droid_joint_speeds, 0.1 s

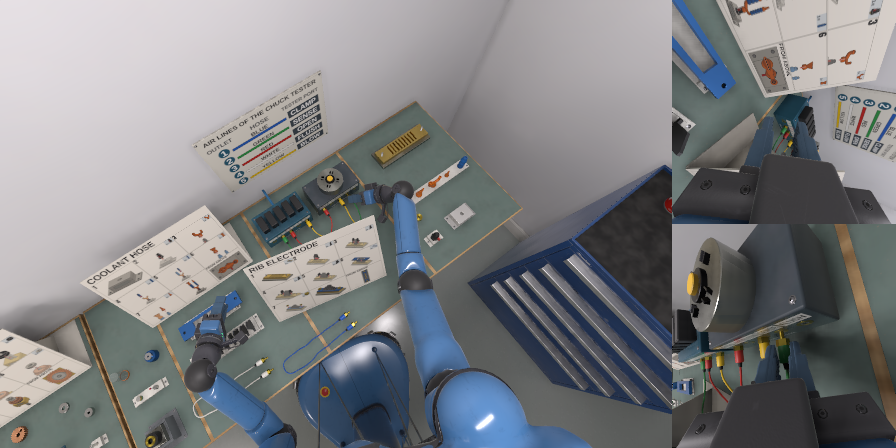R joints 24 37 53 47 -78 -26, 707 -319 49, 49 57 -66, 13 -80 -59, 16. L joints 14 -3 137 27 -84 58, 517 225 196, 77 -26 -57, 49 -33 81, 27. Torso joints 651. Base. Camera 275 -96 1157, 31 -10 -94, -43 -90 -5

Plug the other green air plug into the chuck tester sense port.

[-0.01, 0.05, -0.10, 0.00, 0.03, -0.02, 1.00, 0.00, 0.00, -0.01, 0.00, 0.00, 0.00, 0.71, 0.000, 0.000, 0.000, 0.00]
